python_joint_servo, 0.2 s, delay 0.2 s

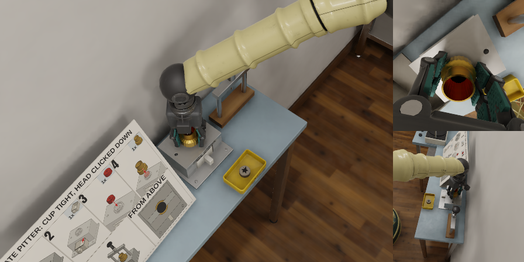R joints 124 -8 51 82 -43 -60 98, 714 259 94, 0 0 -100, -56 -83 0, 50. Torso joints 527. Camera 159 470 1118, 47 -20 -86, -52 -85 -9
arm.servo_j([2.168, -0.146, 0.888, 1.428, -0.747, -1.044, 1.712])
arm.gripper.move(0.050)
torso.move(0.527)

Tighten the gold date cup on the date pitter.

arm.servo_j([2.168, -0.146, 0.887, 1.426, -0.745, -1.045, 1.711])
arm.gripper.move(0.044)
